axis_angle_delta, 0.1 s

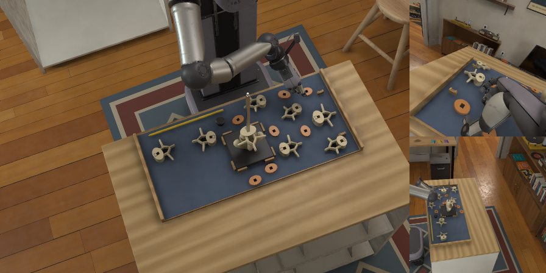R 348 124 847, 3 46 -89, 100 -7 0, 36, tips 12 6 95, 12 73 95, 5 36 62, -9 33 55. Base. Camera 1181 -386 2475, -43 8 -90, 33 94 -7

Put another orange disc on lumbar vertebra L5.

position: 0.1 -0.1 0.0; rotation: 0.00 0.04 1.00 1.0; gripper: 3.7; thumb: 0.0 0.0 0.0; index: 0.0 0.0 0.0; middle: 0.0 0.0 0.0; ring: 0.0 0.0 0.0
base: 0.0 0.0 0.0
